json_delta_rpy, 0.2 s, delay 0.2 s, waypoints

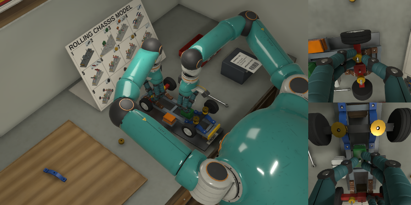R 390 -52 110, 0 0 -100, -8 100 0, 4, tips 0 -11 145, 12 10 146, -12 10 146. L 531 -11 105, 0 0 -100, 100 -9 0, 9, tips 0 12 145, 12 -14 147, -12 -15 146. Base. Camera -257 808 1315, 46 -49 -74, -73 -68 -1

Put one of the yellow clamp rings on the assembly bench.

{"right": {"position": {"x": 0.8, "y": -0.9, "z": -12.7}, "rotation": {"roll": -0.4, "pitch": 0.4, "yaw": 0.0}, "grip": 0.10, "thumb": {"thumb_x": 0.0, "thumb_y": -5.3, "thumb_z": 2.2}, "index": {"index_x": 0.0, "index_y": 5.4, "index_z": 3.1}, "middle": {"middle_x": 0.0, "middle_y": 0.0, "middle_z": 0.4}}, "left": {"position": {"x": 1.4, "y": -1.5, "z": 2.0}, "rotation": {"roll": -0.1, "pitch": 0.0, "yaw": 0.3}, "grip": 0.00, "thumb": {"thumb_x": 0.0, "thumb_y": -14.0, "thumb_z": -6.4}, "index": {"index_x": 0.0, "index_y": 12.9, "index_z": -4.9}, "middle": {"middle_x": 0.0, "middle_y": 12.1, "middle_z": -4.1}}, "base": {"forward": 0.1, "left": -0.1, "turn_left": 0.0}}
